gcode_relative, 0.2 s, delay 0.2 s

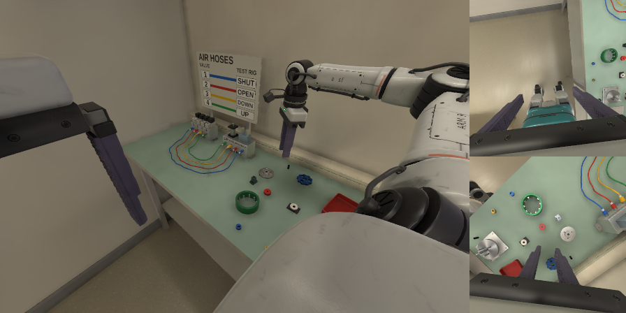R 335 -596 190, 0 1 -100, 66 -75 0, 36. L 305 -25 363, 0 0 -100, 0 -100 0, 128. Base. Head -50 35. Camera 127 -67 540, 53 -63 -57, -77 -64 0

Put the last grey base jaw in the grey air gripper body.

M100 (base) 9.8 0.0 0.0
